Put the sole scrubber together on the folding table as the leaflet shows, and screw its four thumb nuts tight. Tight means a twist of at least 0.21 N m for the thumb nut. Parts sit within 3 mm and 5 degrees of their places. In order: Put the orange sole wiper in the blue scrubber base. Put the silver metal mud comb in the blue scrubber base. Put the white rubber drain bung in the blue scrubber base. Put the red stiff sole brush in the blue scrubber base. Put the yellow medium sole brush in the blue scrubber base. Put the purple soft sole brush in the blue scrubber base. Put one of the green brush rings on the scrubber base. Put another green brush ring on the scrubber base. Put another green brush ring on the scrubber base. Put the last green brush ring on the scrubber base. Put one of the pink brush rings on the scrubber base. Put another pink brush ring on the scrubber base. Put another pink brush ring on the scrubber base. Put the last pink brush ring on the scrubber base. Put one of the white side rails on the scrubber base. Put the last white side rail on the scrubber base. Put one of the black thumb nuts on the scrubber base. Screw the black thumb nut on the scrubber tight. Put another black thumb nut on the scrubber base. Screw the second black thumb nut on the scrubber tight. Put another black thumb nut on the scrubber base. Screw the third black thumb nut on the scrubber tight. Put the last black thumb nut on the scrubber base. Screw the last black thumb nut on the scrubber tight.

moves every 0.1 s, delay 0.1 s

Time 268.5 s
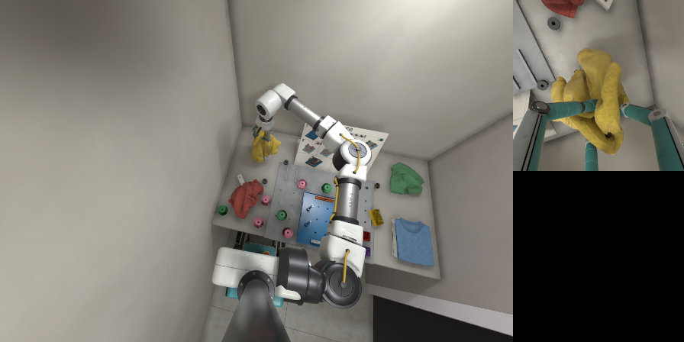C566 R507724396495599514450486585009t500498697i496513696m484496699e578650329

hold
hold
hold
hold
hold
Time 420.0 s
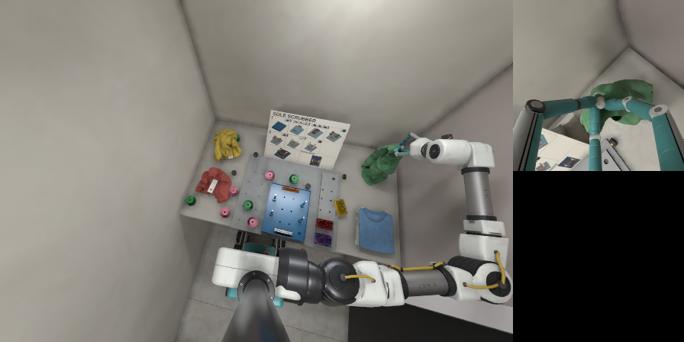C566 R663698367520582553506553416008t500490699i506512700m493498698e644652239

Rt500506498i495489497m507502499
hold
hold
Rt500505499i494490497m506502499
Ri495490497m505502499
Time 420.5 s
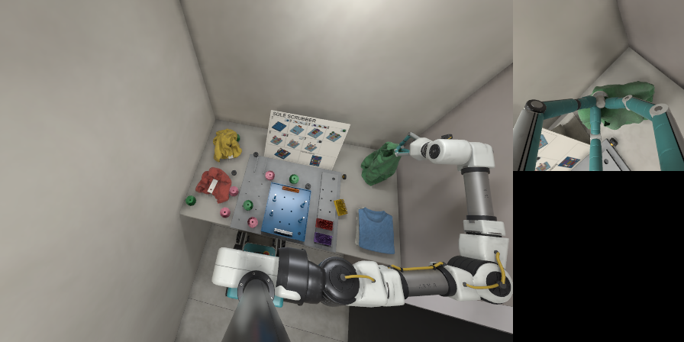C566 R663698367520582553506553416008t500490699i508511700m493499699e644652239

Rt500504499i495491497m504503499
Ri495491498
Rt500503499i496492498m503503500
Rm502503500
hold
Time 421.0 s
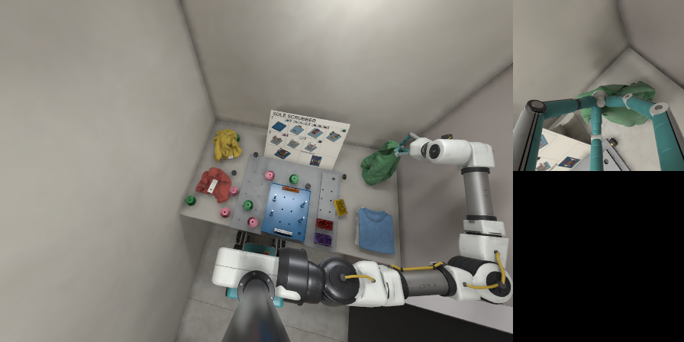C566 R663698367520582553506553416008t500490700i511511701m494501699e644652239

Ri495494498m501501500
Rt500502499
Ri496496498
hold
hold
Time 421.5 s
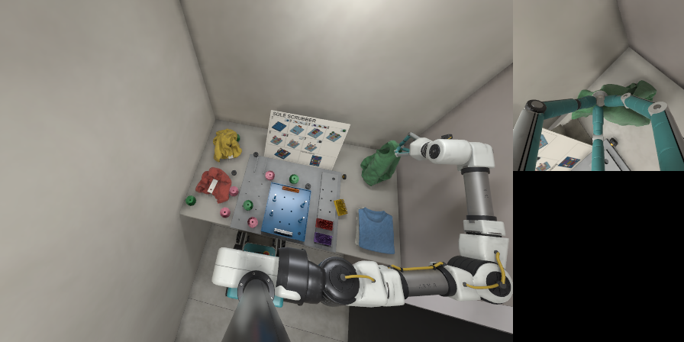C566 R663698367520582553506553416007t500490700i510508701m494503699e644652239

Ri496495498
Rt500504499i495495498m503499499
hold
hold
Rm502499499
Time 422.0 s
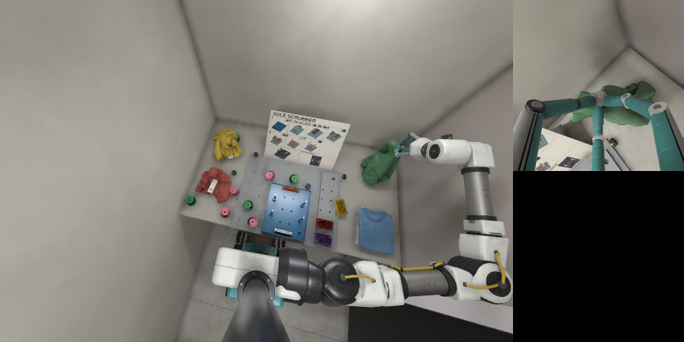C566 R663698367520582553506553416006t500490700i509508700m494503699e644652239

Rt500503499i496495498m501500499
hold
hold
Rt500504499i495494498m503499500
Rt500505498i493494497m504498499
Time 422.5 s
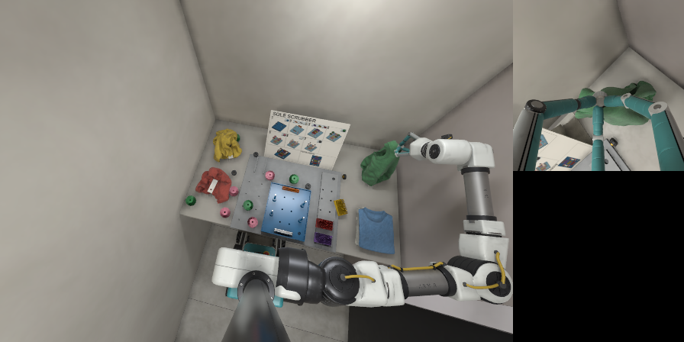C566 R663698367520582553506553416007t500490700i509508700m494503699e644652239

hold
Rt500505499i494494498m503499499
Rt500504499i495494498
hold
Rm502500500
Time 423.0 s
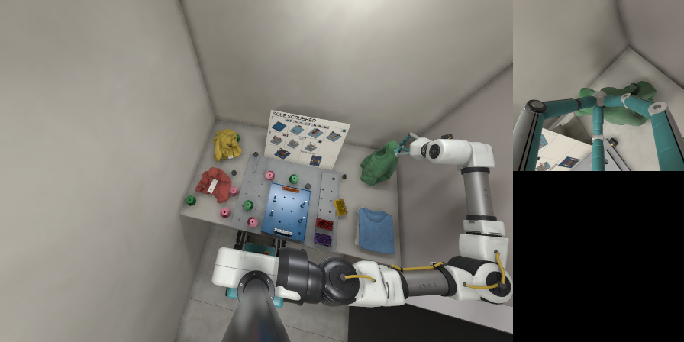C566 R663698367520582553506553416006t500490700i509508701m494503699e644652239

Rt500503499
Ri496495498m501500499
Rm501500499
Rt500502499i497495498
hold
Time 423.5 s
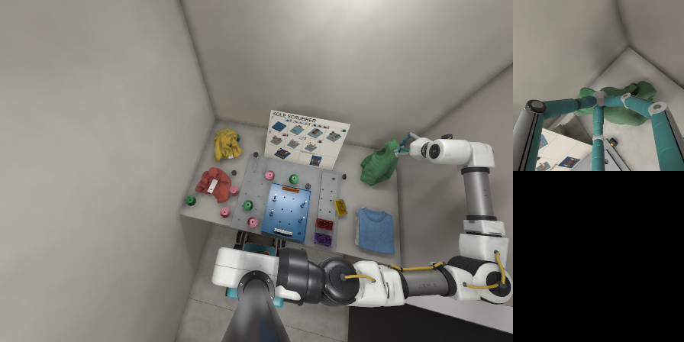C566 R663698367520582553506553416007t500490700i509508700m494503699e644652239

Rt500503499m501500500
Rt500505499i494495498m503499500
Rt500507498i491493496m506497498
Rm505497498
Rt500505498i493494497m503498498
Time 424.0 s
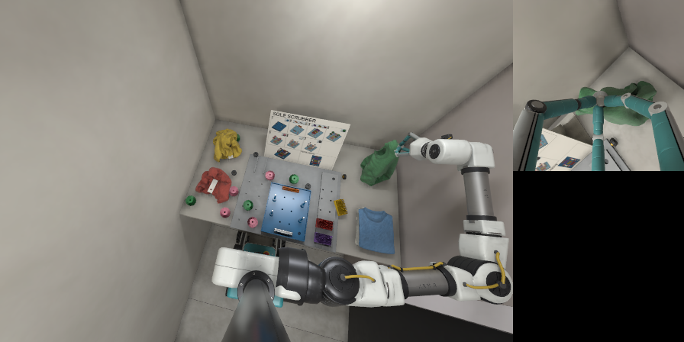C566 R663698367520582553506553416006t500491700i509508700m495503699e644652239

Rt500504499i494494498m502500500
Rt500503499i495495498m501500500
Ri496495498m501500500
Rt500503499
hold
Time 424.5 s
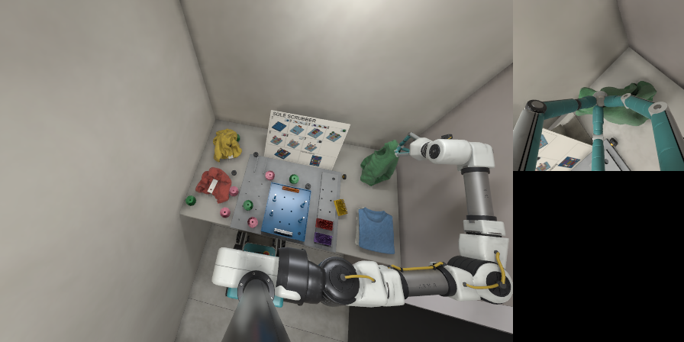C566 R663698367520582553506553416006t500490700i509508700m494503699e644652239

Rt500502499m501500499
Ri497495499
Rm500501500
Rt500504499i495495498m502500500
Rt500506499i492494497m504498499
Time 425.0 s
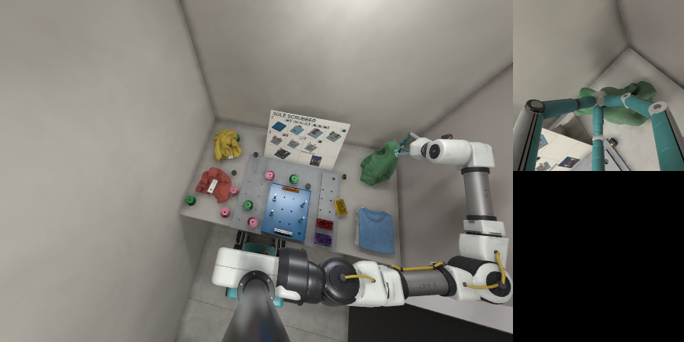C566 R663698367520582553506553416007t500490699i510508701m494503699e644652239

Rt500506498
Rt500505499i493494497
Rt500503498i495494497m502500499
R499498499499500500500t500502499i496494498m501500500
R499498499498500500500
